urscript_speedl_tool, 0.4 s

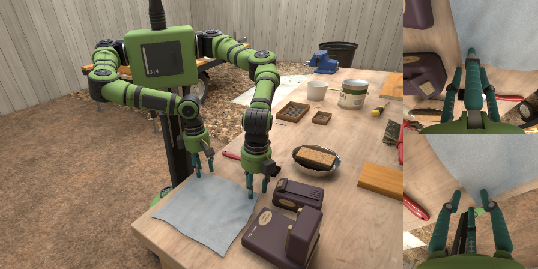R -34 513 655, 10 99 -7, -54 0 -84, 43. L 120 514 546, 0 100 0, -100 0 5, 44. Camera 529, -4 50 87, 100 8 0

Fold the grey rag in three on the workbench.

speedl(in_tool([0.000, 0.006, 0.001, 0.00, 0.00, 0.00]), a=5) # right
rq_move(175) # right
speedl(in_tool([0.007, 0.003, 0.002, -0.01, 0.00, 0.00]), a=5) # left
rq_move(176) # left
